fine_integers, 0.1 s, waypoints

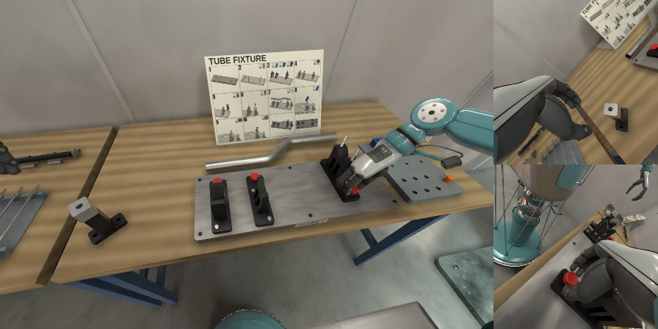R 393 -350 916, 1 -1 -100, -10 100 -1, 30, tips 14 24 124, 22 70 125, 4 68 125. L 396 360 1098, 0 0 -100, -98 17 0, 47, tips 15 -16 125, 24 -77 126, 6 -78 125. Base. Camera 155 -13 1337, 66 -11 -75, -17 -99 0
39288,-35046,91626,-1534,31315,-83,3001,1417,2445,12405,2214,7046,12490,390,6847,12492,39627,36006,109782,-20196,24049,-57,4658,1499,-1590,12454,2379,-7737,12574,619,-7759,12511,0,0,0

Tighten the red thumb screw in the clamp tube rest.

39322,-35014,91675,-5569,30915,-104,2712,1517,2788,12404,2117,6901,12490,392,6589,12491,39663,36014,109780,-20226,24032,-35,4648,1515,-1507,12452,2376,-7743,12572,616,-7766,12507,1,-6,0
